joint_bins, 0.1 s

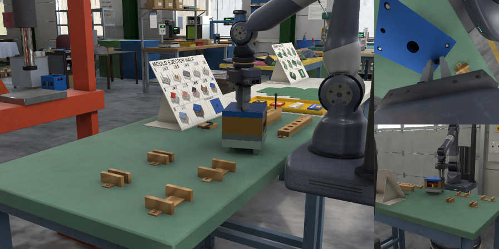R joints -6 7 115 -1 58 122, 346 27 1007, 0 -1 -100, -90 43 -1, 19. Torso joints 513. Base. Camera -176 1190 1252, 52 -82 -23, -85 -53 -1

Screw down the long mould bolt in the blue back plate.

128 128 128 128 127 88 44 128 128 128 128
